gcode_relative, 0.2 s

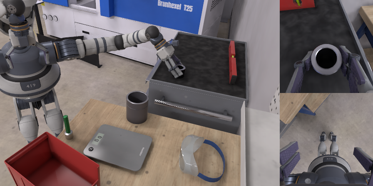R 281 25 210, 0 0 -100, 0 -100 0, 120. L 391 691 93, 56 43 -71, 62 -79 0, 59. Camera 1236 39 698, -72 37 -58, 43 90 3

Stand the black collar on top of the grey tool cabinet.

T2 G91 G1 X0.3 Y0.9 Z-2.0 A0.0 B0.0 C0.0 S82.0
